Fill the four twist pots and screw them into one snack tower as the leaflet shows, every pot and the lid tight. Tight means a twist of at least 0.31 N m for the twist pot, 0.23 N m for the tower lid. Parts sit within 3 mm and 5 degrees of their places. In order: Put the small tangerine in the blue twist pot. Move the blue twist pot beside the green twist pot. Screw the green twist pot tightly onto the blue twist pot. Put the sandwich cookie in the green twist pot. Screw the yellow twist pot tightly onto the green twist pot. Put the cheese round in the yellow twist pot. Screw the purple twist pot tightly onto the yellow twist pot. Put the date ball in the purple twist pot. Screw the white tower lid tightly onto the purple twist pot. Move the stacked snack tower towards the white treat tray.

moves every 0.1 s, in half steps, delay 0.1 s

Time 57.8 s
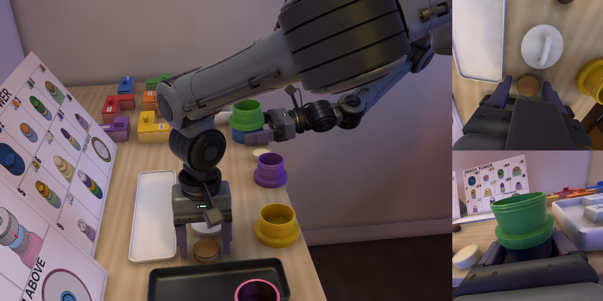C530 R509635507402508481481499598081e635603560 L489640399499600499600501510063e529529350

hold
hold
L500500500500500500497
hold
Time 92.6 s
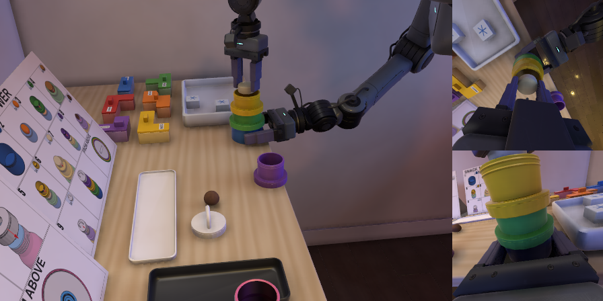C530 R509635507402508481481500598081e635603560 L512608508499600499582500443040e515511438

L500508500
hold
hold
hold
L500500500500500500513
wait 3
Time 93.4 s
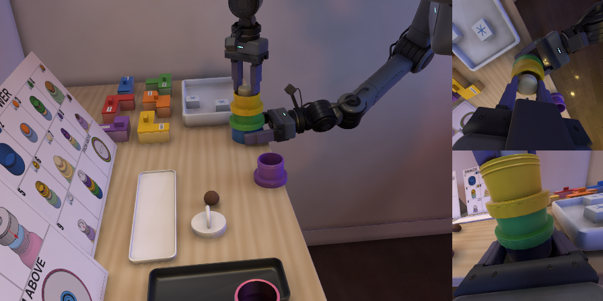C530 R509635507402508481481500598081e635603560 L513609508499600499582501443040e514513439

hold
hold
hold
hold
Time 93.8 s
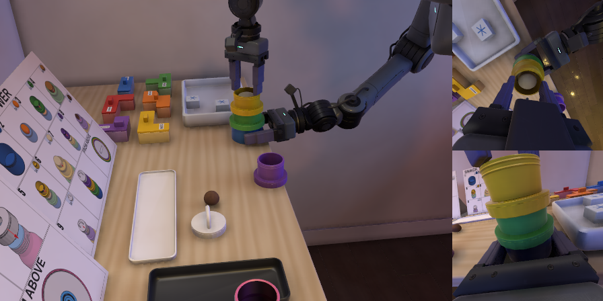C530 R509635507402508481481500598081e635603560 L513609508499600499582501443053e514513439

L500494497500496500500
L500488494500492500505
L501482489500488500500e499484490
L503482482500482500509e500476484
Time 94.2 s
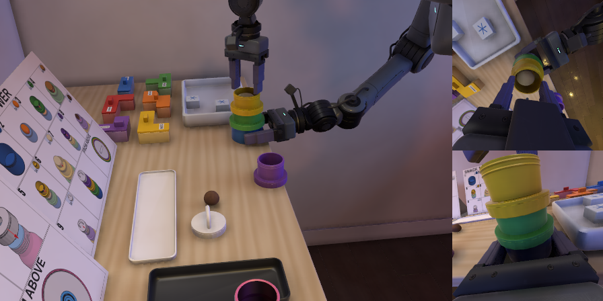C530 R509635507402508481481500598081e635603560 L513608508499600499584501446053e514512438

L503486470500476500500
L507494457500470500504
L512498444500468500500e489482451
L516500436500466500504
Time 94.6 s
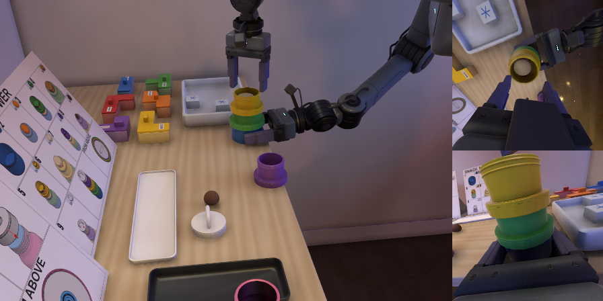C530 R509635507402508481481500598081e635604560 L514605500499600499594501465066e512508428

L516500433500466500500e490490440
L515504432499466498503
L515510432499466498500
L518520429500466500500
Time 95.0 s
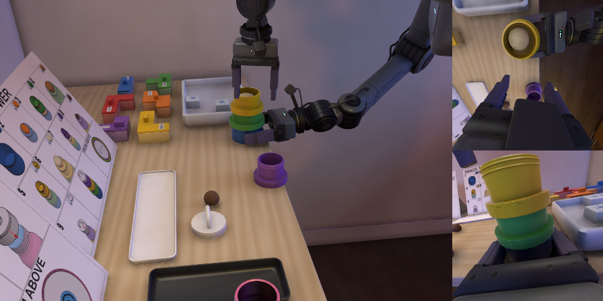C530 R509635507402508481481500598081e635604561 L517605486499600499599501488073e511507418

L519530428500466500500
L518536429499466498505
L514540437499470498500
L511538448500474500500e500520457
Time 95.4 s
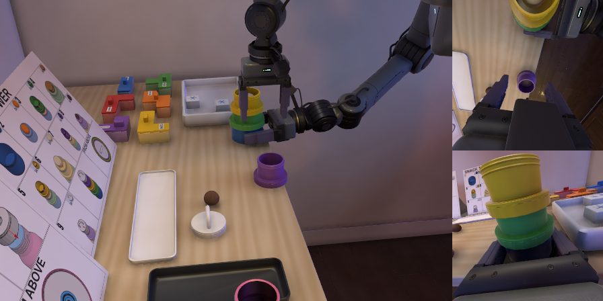C530 R509635507402508481481500598081e635604561 L521612468499600498598501517078e509514401

L509536458500478500500
L505532466500482500500
L503532476500486500500
L504530483500490500500
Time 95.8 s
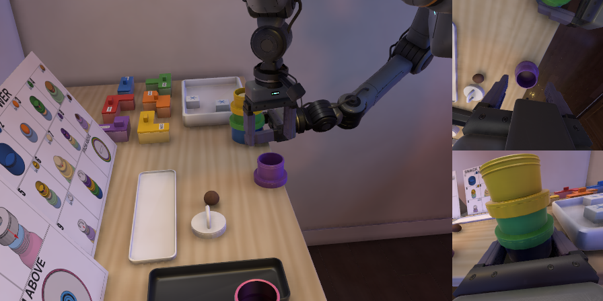C530 R509635507402508481481500598081e635604561 L523620459499600499594501533078e509518395

L502522490500494500500
L500514494
hold
L500502500
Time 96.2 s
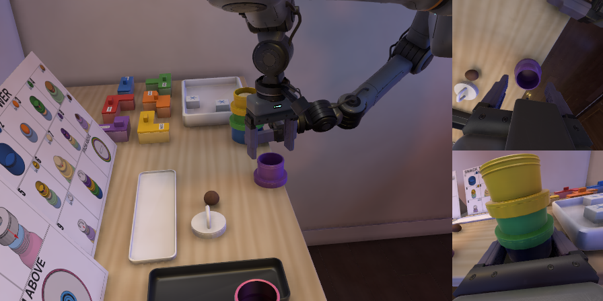C530 R509635507402508481481500598081e635604561 L523625457500600499593501537078e509521394

hold
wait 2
L498504501500498500503
L498510501500498500497
L500518500
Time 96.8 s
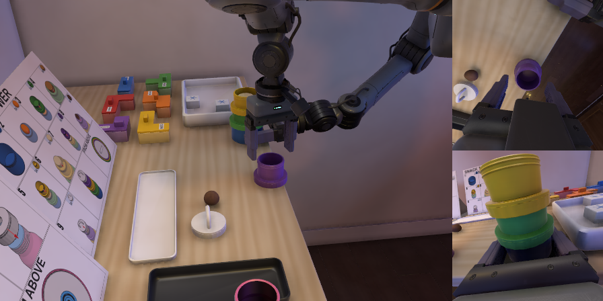C530 R509635507402508481481500598081e635604561 L523626458500600499593501537078e508521394

L501526502
L501528502
L498526501500500500497
L499520498
